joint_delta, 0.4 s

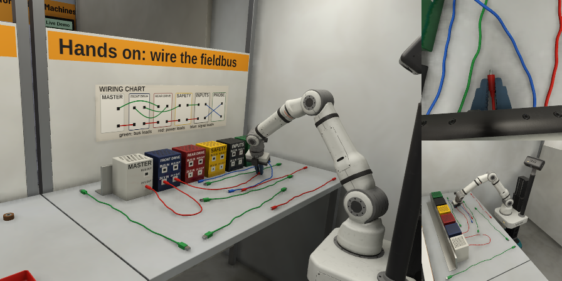R joints 16 32 96 -37 46 92, 612 -256 15, 6 -47 -88, -99 -13 0, 11. Torso joints 382. Base. Camera -142 1169 510, 59 -78 -21, -79 -61 6

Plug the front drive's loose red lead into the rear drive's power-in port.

R475446502532530430489
